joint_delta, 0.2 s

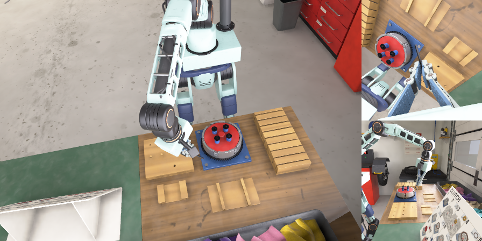R joints 15 50 -6 63 11 84 -72, 568 -144 181, -22 20 -96, 73 -61 -30, 4. Torso joints 429. Base. Camera 1023 -134 903, -63 -2 -77, 13 98 -13

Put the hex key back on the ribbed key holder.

R494448495586457369429496 B500500500
